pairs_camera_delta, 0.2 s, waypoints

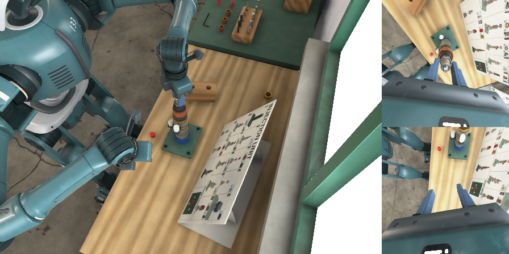R -149 77 824, 3 19 98, 100 1 -3, 54. L -39 -90 942, 2 51 86, 46 75 -46, 29. Base. Camera 1032, -2 -51 -86

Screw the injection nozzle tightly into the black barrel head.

R: position x=+0 y=+0 z=+0 rotation rx=+0.1 ry=+0.0 rz=-0.4 | L: rotation rx=-1.0 ry=-21.9 rz=-36.8 | base forward=-1 left=+0 turn_left=+0.0
